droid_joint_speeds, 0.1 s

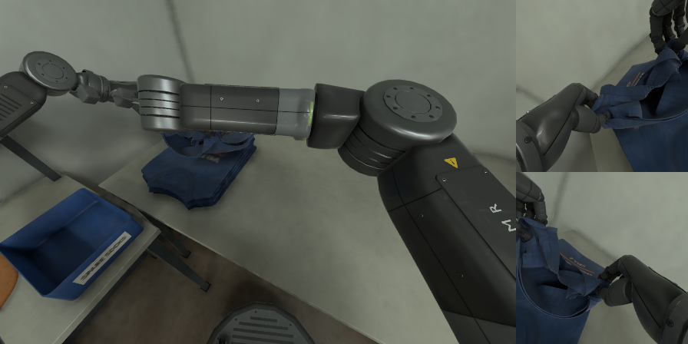R joints 114 -11 -88 78 49 -94 99, 548 175 193, 31 7 -95, 94 -17 30, 2, tips 14 42 123, 22 59 127, 3 59 127, -13 51 122, -28 50 109. L joints 106 66 -82 81 110 -53 -24, 616 356 191, 24 -17 -95, -78 55 -30, 0, tips 21 -46 122, 20 -63 127, 3 -57 125, -13 -52 122, -28 -54 110. Torso joints 183. Base. Head 5 38. Camera 161 11 464, 67 7 -74, 9 -100 -1

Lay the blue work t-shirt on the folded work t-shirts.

[-0.09, -0.04, 0.01, 0.09, 0.01, -0.07, 0.12, 1.00, 0.000, 0.000, 0.000, 0.000, 0.000, 0.000, 0.000, 0.000, 0.000, 0.000, 0.000, 0.000, 0.000, 0.000, 0.000, -0.06, 0.13, -0.03, 0.17, -0.06, 0.00, 0.04, 1.00, 0.000, 0.000, 0.000, 0.000, 0.000, 0.000, 0.000, 0.000, 0.000, 0.000, 0.000, 0.000, 0.000, 0.000, 0.000, 0.000, 0.000, 0.000, 0.00, 0.00, 0.00]
